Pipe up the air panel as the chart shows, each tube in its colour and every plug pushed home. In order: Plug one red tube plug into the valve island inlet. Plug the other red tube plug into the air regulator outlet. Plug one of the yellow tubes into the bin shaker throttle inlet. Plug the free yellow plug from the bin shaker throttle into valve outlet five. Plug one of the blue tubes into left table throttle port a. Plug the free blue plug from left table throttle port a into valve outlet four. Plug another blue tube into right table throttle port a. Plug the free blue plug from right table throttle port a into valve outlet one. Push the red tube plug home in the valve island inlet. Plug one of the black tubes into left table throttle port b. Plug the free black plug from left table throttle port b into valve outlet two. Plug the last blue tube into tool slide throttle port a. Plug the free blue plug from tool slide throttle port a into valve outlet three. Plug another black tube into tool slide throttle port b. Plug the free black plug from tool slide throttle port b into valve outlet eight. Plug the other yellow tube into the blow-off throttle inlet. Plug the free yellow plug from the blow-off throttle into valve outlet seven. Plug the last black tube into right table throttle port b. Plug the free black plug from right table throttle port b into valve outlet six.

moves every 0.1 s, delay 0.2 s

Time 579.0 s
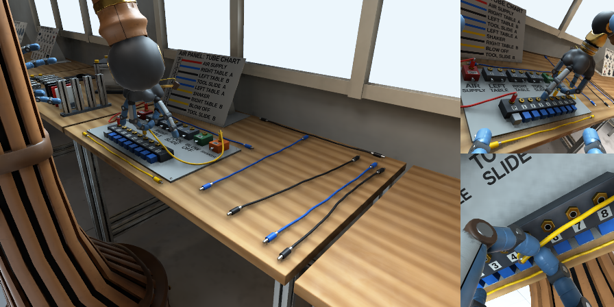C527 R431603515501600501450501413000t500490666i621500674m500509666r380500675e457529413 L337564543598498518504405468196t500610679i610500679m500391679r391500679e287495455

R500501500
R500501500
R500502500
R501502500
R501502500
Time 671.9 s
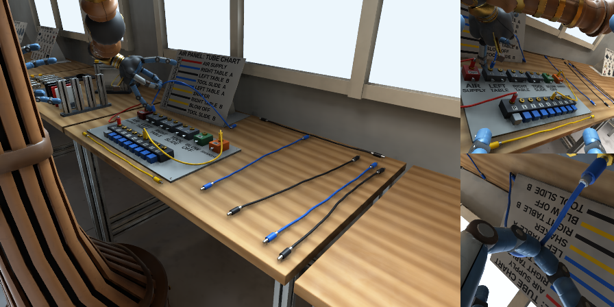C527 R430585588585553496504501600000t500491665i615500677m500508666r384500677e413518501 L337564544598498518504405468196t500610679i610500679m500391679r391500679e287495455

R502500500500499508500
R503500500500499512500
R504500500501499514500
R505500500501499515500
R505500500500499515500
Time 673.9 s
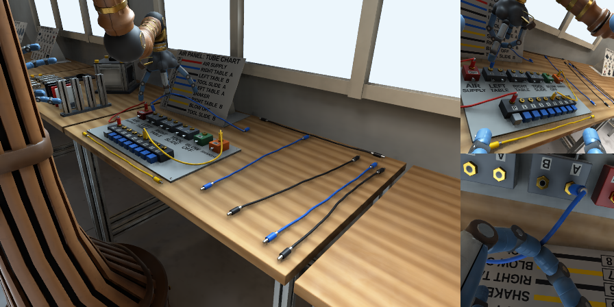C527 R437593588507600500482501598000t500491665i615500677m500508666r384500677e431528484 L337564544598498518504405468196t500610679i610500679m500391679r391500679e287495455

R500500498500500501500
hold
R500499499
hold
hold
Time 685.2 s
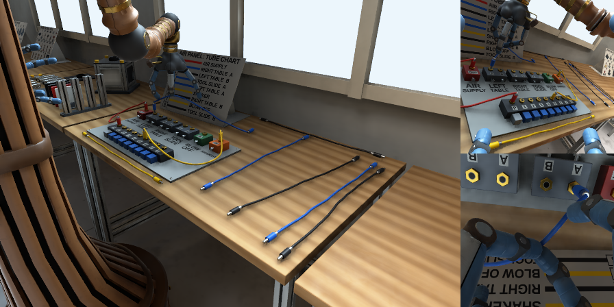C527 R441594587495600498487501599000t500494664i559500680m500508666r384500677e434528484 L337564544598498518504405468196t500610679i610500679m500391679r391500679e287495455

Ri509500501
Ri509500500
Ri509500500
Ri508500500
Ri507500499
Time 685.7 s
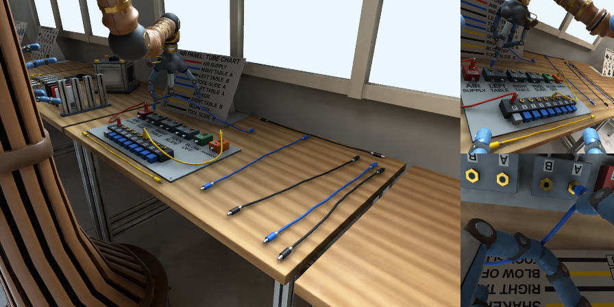C527 R441594587495600498487501599000t500493665i571500681m500508666r384500677e434528484 L337564544598498518504405468196t500610679i610500679m500391679r391500679e287495455

Ri506500499
Ri506500499
Ri506500499
Ri506500499
Ri505500499
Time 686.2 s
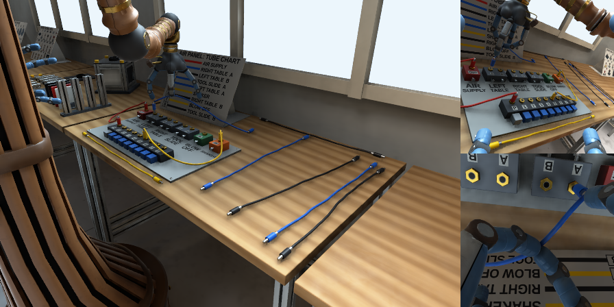C527 R441594587495600498487501599000t500491665i581500680m500508666r384500677e434528484 L337564544598498518504405468196t500610679i610500679m500391679r391500679e287495455

hold
hold
hold
hold
hold
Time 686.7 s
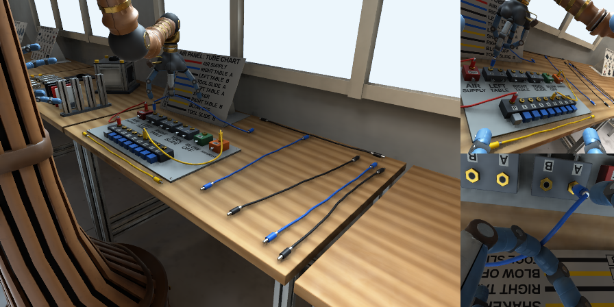C527 R441594587495600498487501599000t500491665i587500679m500508666r384500677e434528484 L337564544598498518504405468196t500610679i610500679m500391679r391500679e287495455

hold
hold
hold
hold
hold
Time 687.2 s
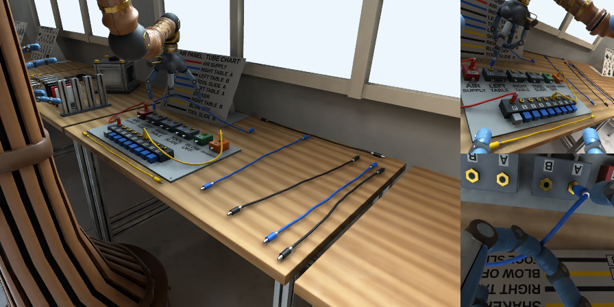C527 R441594587495600498487501599000t500491665i587500679m500508666r384500677e434528484 L337564544598498518504405468196t500610679i610500679m500391679r391500679e287495455

Ri495500500
hold
Ri495500500
Ri496500500
hold
hold
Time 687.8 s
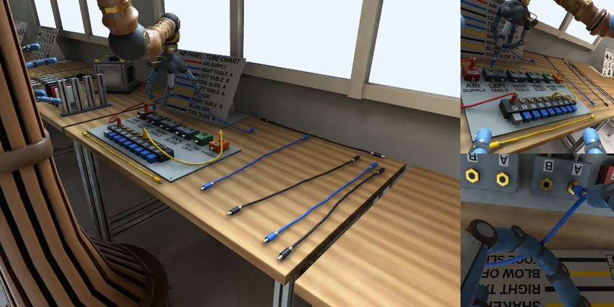C527 R441594587495600498487501599000t500491665i582500679m500508666r384500677e434528484 L337564544598498518504405468196t500610679i610500679m500391679r391500679e287495455

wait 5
R501500499
R501501499
hold
R500501499
hold
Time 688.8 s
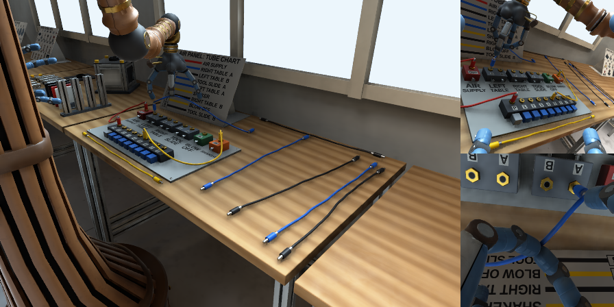C527 R442595587495600498487501599000t500491665i580500679m500508666r384500677e434528484 L337564544598498518504405468196t500610679i610500679m500391679r391500679e287495455

R501501499
R501501499
R500501499
R500501499
R501501499
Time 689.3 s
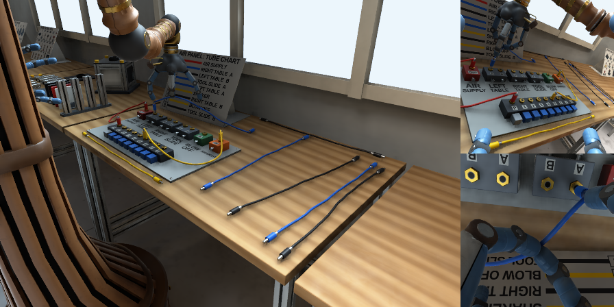C527 R442596587495600498487501599000t500491665i580500679m500508666r384500677e434527484 L337564544598498518504405468196t500610679i610500679m500391679r391500679e287495455

R501501499
hold
R501501499
hold
R501500499
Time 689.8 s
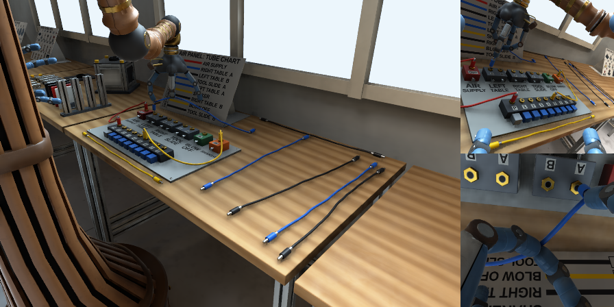C527 R442596587495600498487501599000t500491665i580500679m500508666r384500677e434527484 L337564544598498518504405468196t500610679i610500679m500391679r391500679e287495455

hold
hold
hold
hold
R499499498
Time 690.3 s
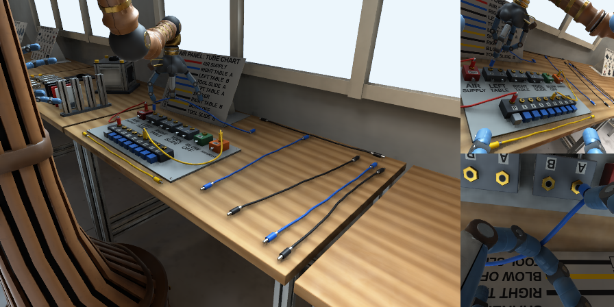C527 R442597587495600498487501599000t500491665i580500679m500508666r384500677e434527484 L337564544598498518504405468196t500610679i610500679m500391679r391500679e287495455

R499498498
hold
R500498499
hold
R500498499
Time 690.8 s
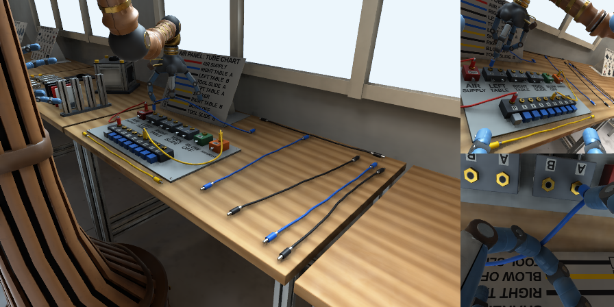C527 R442596587495600498487501599000t500491665i580500679m500508666r384500677e434528484 L337564544598498518504405468196t500610679i610500679m500391679r391500679e287495455

hold
R500498499
hold
R500498499
R500498499
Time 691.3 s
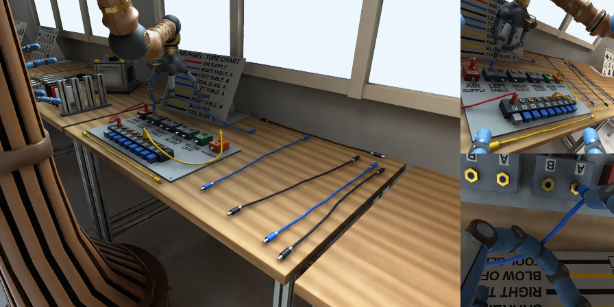C527 R442596587495600498487501599000t500491665i580500679m500508666r384500677e434528484 L337564544598498518504405468196t500610679i610500679m500391679r391500679e287495455

R500498499
R500498499
R500498499
R500498498
R500498498
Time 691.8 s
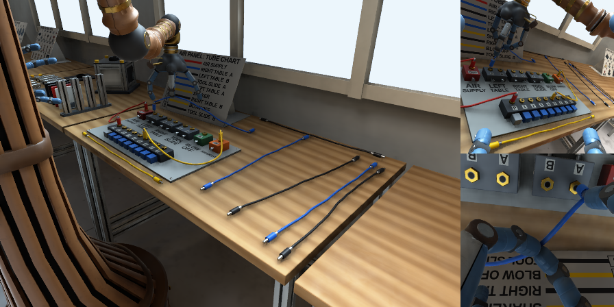C527 R442595587495600499487501599000t500491665i580500679m500508666r384500677e434528484 L337564544598498518504405468196t500610679i610500679m500391679r391500679e287495455

hold
R500498499
hold
hold
hold
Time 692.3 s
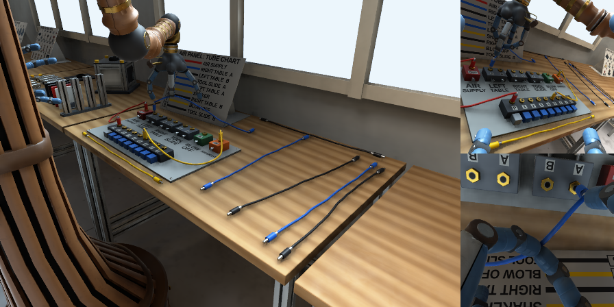C527 R442595586495600499487501599000t500491665i580500679m500508666r384500677e434528484 L337564544598498518504405468196t500610679i610500679m500391679r391500679e287495455

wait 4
R500499499
hold
hold
R500498499
R500498498
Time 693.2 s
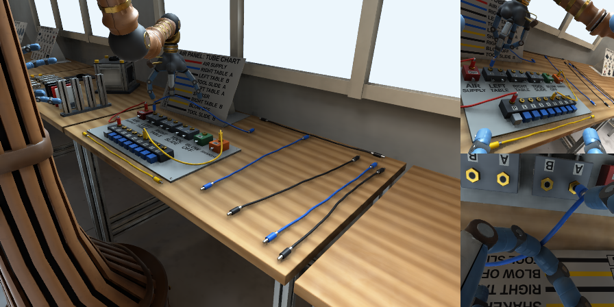C527 R442594587495600498487501599000t500491665i580500679m500508666r384500677e434528484 L337564544598498518504405468196t500610679i610500679m500391679r391500679e287495455

hold
hold
hold
hold
hold
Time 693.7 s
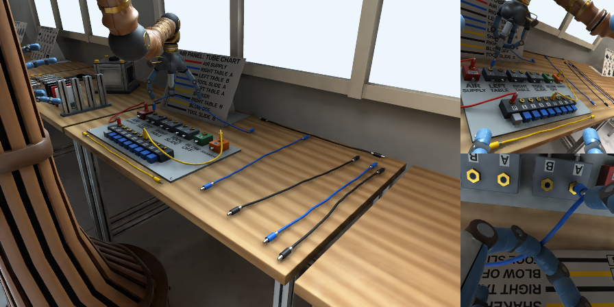C527 R442594586495600498487501599000t500491665i580500679m500508666r384500677e434528484 L337564544598498518504405468196t500610679i610500679m500391679r391500679e287495455

hold
R500499499
hold
hold
hold
